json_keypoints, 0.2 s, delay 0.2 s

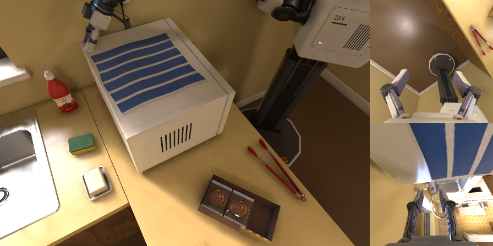R 486 -896 333, 35 -45 -82, 80 60 1, 37. L 563 246 401, 0 0 -100, 0 -100 0, 96. Camera 1034 -419 844, -54 -12 -84, -27 96 4
{"right": {"points": [444.4, -841.3, 431.4, 463.2, -913.0, 332.8, 509.0, -878.8, 333.2]}, "left": {"points": [563.6, 246.3, 520.6, 563.4, 188.3, 400.5, 563.4, 304.3, 400.6]}}

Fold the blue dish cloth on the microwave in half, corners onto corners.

{"right": {"points": [445.2, -840.8, 423.1, 463.2, -913.2, 324.9, 509.1, -879.1, 324.8]}, "left": {"points": [564.0, 247.3, 520.2, 563.9, 189.3, 400.2, 563.9, 305.3, 400.2]}}
